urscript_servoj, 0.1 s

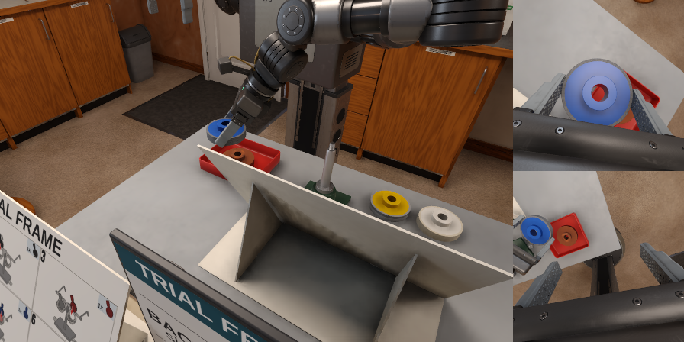R joints 157 2 -134 98 -39 61 -173, 456 -78 370, 0 0 -100, 0 -100 0, 110. L joints 113 38 -108 131 -48 -10 -54, 482 107 159, 32 -47 -82, -83 -56 0, 89. Torso joints 708. Camera 921 571 553, -59 -50 -63, -65 76 1
servoj([2.7485, 0.0434, -2.3438, 1.7178, -0.6824, 1.0722, -3.0115]) # right
rq_move(0) # right
servoj([1.9666, 0.6597, -1.8789, 2.2812, -0.8313, -0.1716, -0.9417]) # left
rq_move(49) # left
set_torso([0.708])

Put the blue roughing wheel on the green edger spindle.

servoj([2.7491, 0.0435, -2.3429, 1.7192, -0.6825, 1.0710, -3.0105]) # right
servoj([2.0070, 0.7814, -1.8624, 2.3487, -0.8392, -0.0773, -1.0358]) # left
rq_move(72) # left
